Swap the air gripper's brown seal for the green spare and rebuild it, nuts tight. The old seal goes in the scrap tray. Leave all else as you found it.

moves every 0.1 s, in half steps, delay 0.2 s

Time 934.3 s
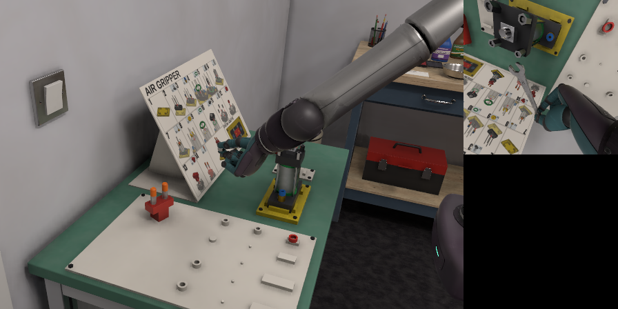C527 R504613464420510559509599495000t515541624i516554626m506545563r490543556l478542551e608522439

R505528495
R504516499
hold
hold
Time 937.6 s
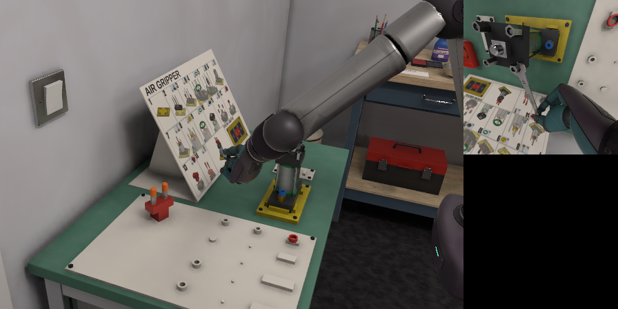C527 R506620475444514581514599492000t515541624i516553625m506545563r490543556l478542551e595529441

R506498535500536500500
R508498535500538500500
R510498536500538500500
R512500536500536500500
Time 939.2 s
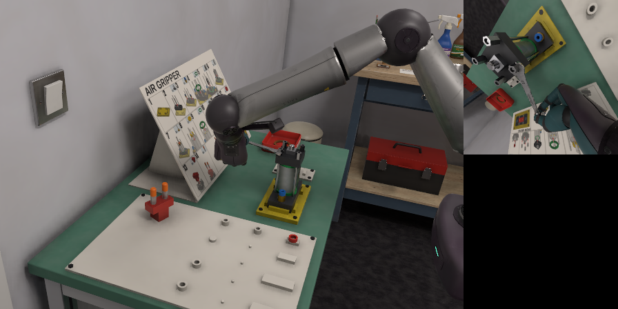C527 R516621495516515598505599484000t515541624i516553625m506545563r490543556l478542551e580543446

hold
hold
hold
hold
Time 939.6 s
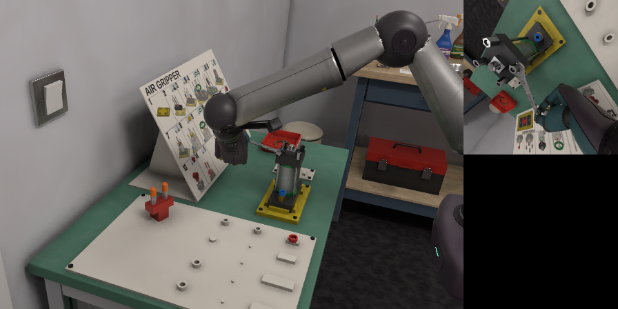C527 R517621495519515597504599484000t515541624i516553625m506545563r490543556l478542551e579543446

R499498496500492500500
R493498491500486502500
R487494490500484502500
R485488494501486504500
R484478500503490506500
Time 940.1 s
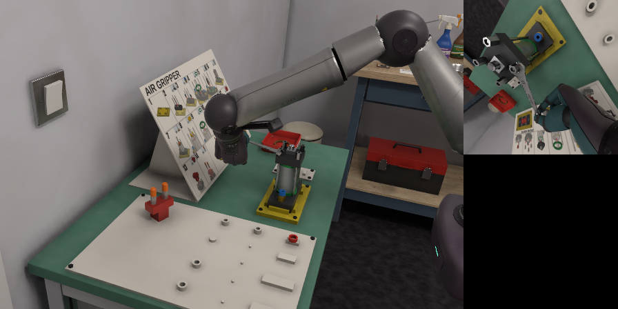C527 R516620494515514598505599485000t515541624i516553625m506545563r490543556l478542551e580542445

R485466506505494509500
R485460504507494511500
R484460498507490511500
R484470484505480509500
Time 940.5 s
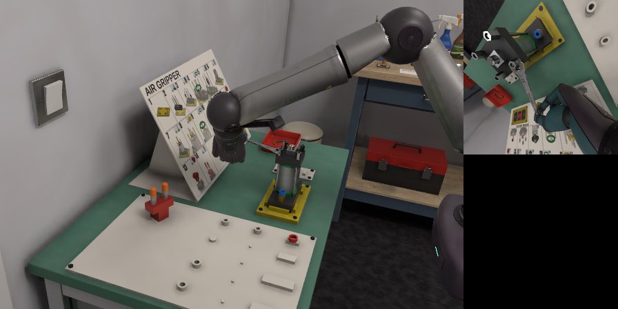C527 R513617494509513599502599487000t515541624i516553625m506545563r490543556l478542551e582541444

R483480472501468504500
R483490461500458502500
R482494455500452502500
R484496452500450500500
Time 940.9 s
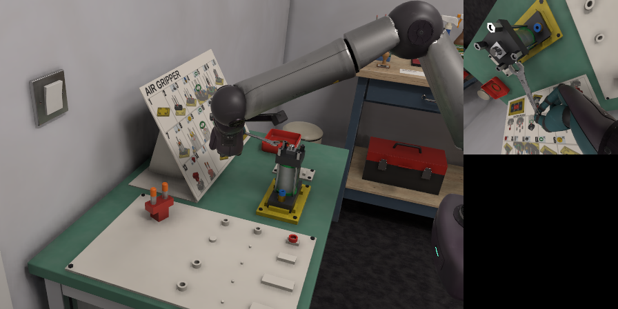C527 R509612492497511599499599489000t515541624i516553625m506545563r490543556l478542551e586537443

R486498450500450500500
R491498448500450500500
R493498447500448500500
R497498445500448500500
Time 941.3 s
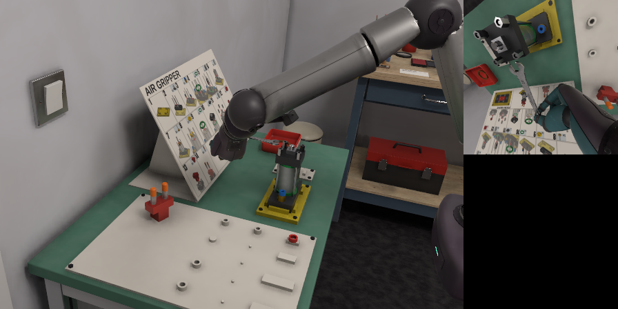C527 R505612484470510595502599490000t515541624i516553625m506545563r490543556l478542551e592531441

R501500448500448500500
R505500448498450500500
R507500448498450500500
R511500449500450500500
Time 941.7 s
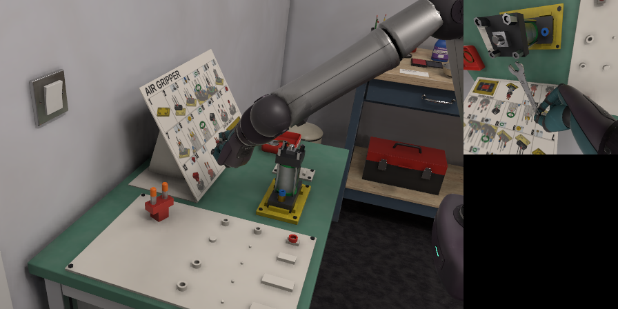C527 R503612475445510583505599491000t515541624i516553625m506545563r490543556l478542551e599527440

R514502451500450500500
R516504456500456500500
R513510461500464500500
R510520473500476500500
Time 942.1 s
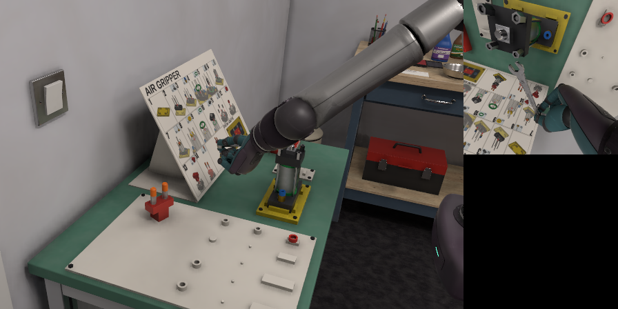C527 R503612466425510565507599492000t515541624i516553625m506545563r490543556l478542551e606523440

R506532487
R505528495
hold
R504506501
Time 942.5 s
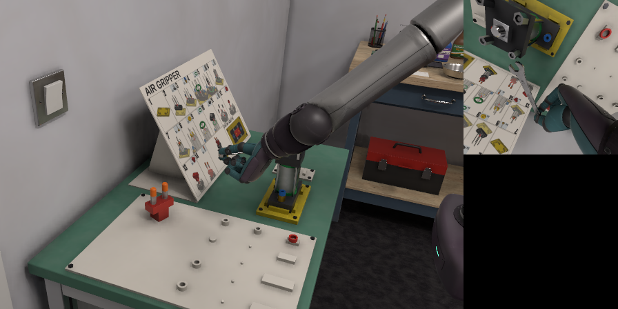C527 R504616461417510555508599493000t515541624i516553625m506545563r490543556l478542551e606523439

hold
hold
hold
hold
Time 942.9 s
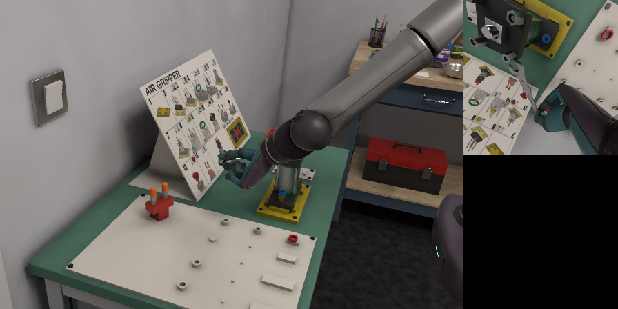C527 R504618461417510554508599493000t515541624i516553625m506545563r490543556l478542551e606523439

R501498506502506500500
R501500510504510501500
R502500512506512501500
R504500513504512501500
R510500513
R515500512
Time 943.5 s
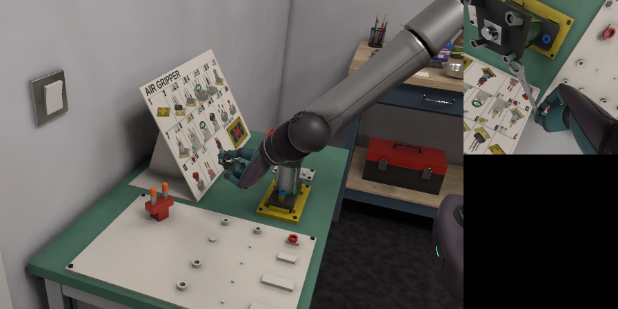C527 R504618463419509558508600495000t515541624i516553625m506545563r490543556l478542551e604524439

R519500510
R519498510
hold
R509498505
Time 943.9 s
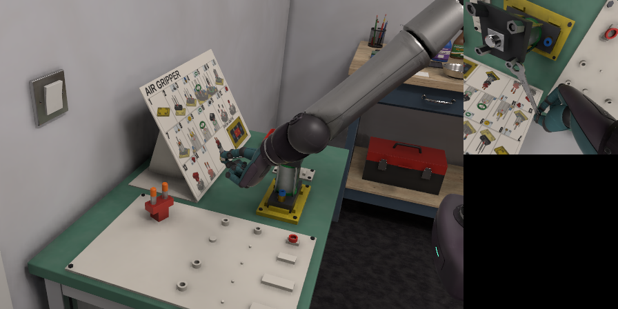C527 R506618464421509561507600495000t515541624i516553625m506545563r490543556l478542551e605524439

hold
hold
hold
hold
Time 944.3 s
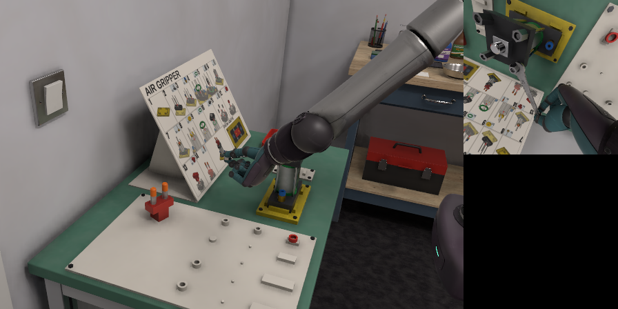C527 R507618465421509561507600495000t515541624i516553625m506545563r490543556l478542551e606523439

hold
R502500502502502496500
R501504504503504492500
R499506504502506488500
R499508506502508488500e482508498
R501508510504510488500
R501510510503510490500
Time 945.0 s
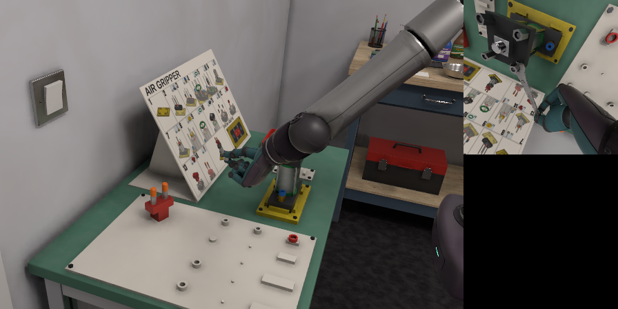C527 R507619465423511562511599496000t515541624i516553625m506545563r490543556l478542551e604524439

R500506512503512492500
R500502512501512496500
R500500514500514498500
R500498514500514500500
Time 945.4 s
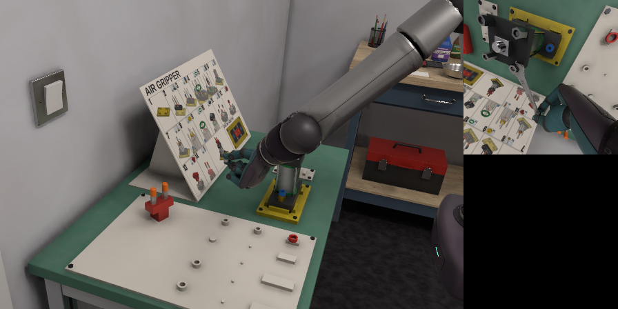C527 R507620467427514567516599497000t515541624i516553625m506545563r490543556l478542551e601526439

R500498514500514500500
R500498514500514500500
R500498516500514500500
R500500516500516500500
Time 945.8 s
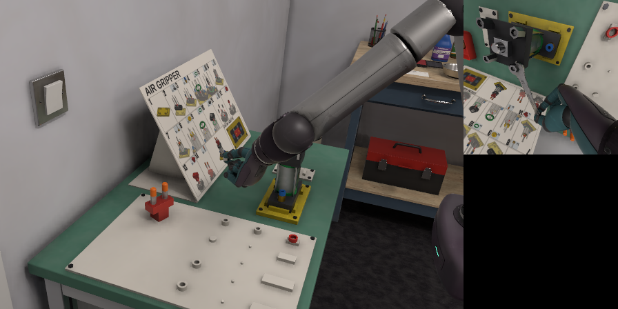C527 R507620469432515572517599496000t515541624i516553625m506545563r490543556l478542551e599527439

R500500516500516500500
R500498514500516500500
R500498514500514500500
R500498514500514500500
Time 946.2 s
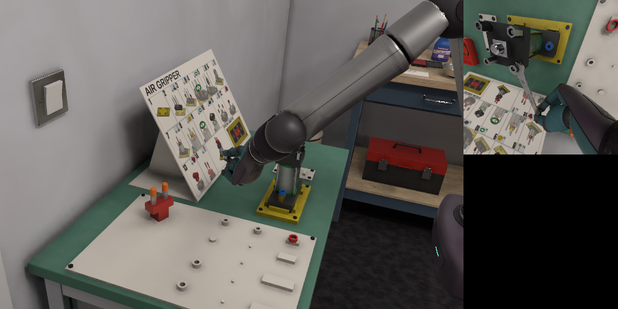C527 R506620472439515578516598494000t515541624i516553625m506545563r490543556l478542551e597528439

R502498514500514500500
R502498514500514500500
R502498514500514500500
R502500516500514500500
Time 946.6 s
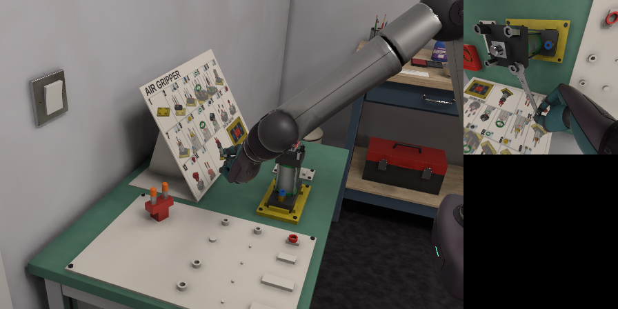C527 R506620474445515582516598493000t515541624i516553625m506545563r490543556l478542551e595529440

R502498516500516500500
R502498514500516502500
R504498515500514502500
R504498515500514500500
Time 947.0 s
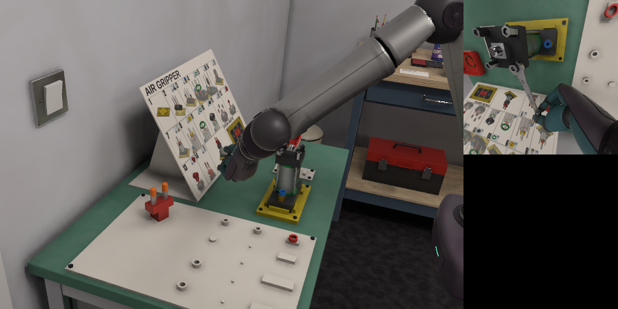C527 R507620477452515587515598492000t515541624i516553625m506545563r490543556l478542551e592531440

R504498515500514500500
R504498515500514500500
R504498515500514500500
R504498515500514500500
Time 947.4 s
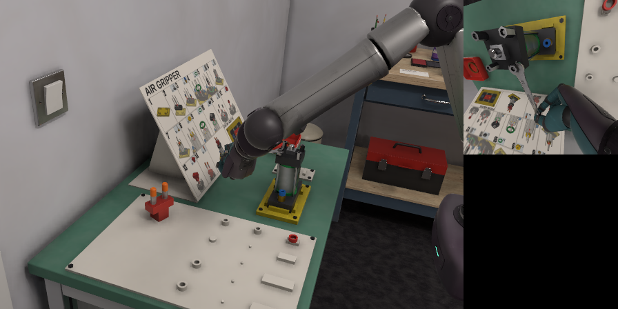C527 R507620479459515590514599491000t515541624i516553625m506545563r490543556l478542551e591532440

R504500515500516500500
R506500515500516500500
R506498515500516500500
R506498515500514500500
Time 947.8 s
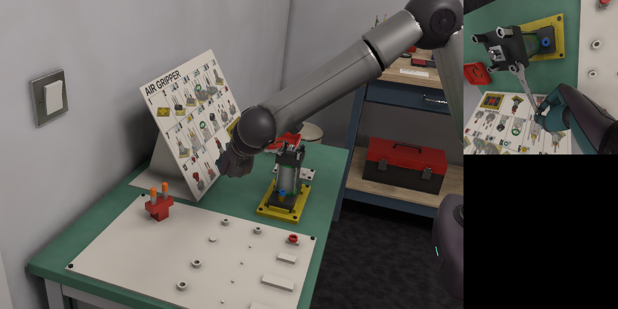C527 R508620481466515593514599490000t515541624i516553625m506545563r490543556l478542551e589534441

R506498515500514500500
R506498515500514500500
R506498515500514500500
R508498515500514500500
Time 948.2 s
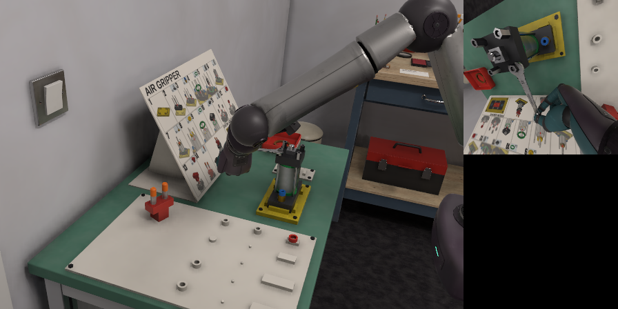C527 R509620484474514595513599489000t515541624i516553625m506545563r490543556l478542551e587535441

R508498515500514500500
R508500515500516500500
R508498513500516500500
R508498513500516500500
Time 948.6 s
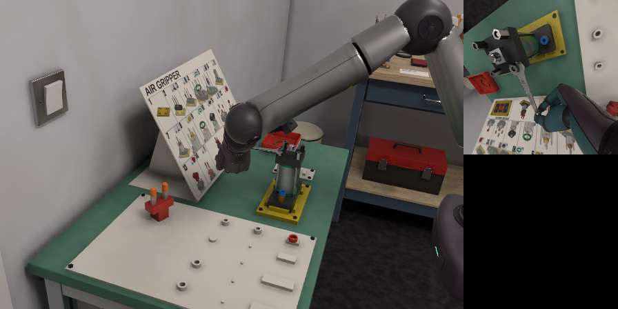C527 R510620486482514597512599488000t515541624i516553625m506545563r490543556l478542551e585537442

R508498513500514500500
R508498513500514500500
R508498513500514500500
R510498513500514500500
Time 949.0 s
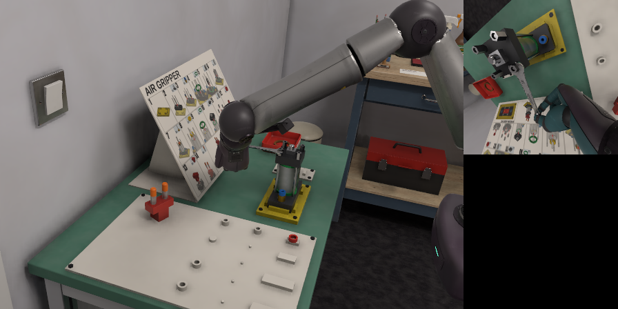C527 R511620488490514598511599487000t515541624i516553625m506545563r490543556l478542551e584538442

R510498513500514502500
R510498513500516500500
R510498513500516500500
R510498513500514500500
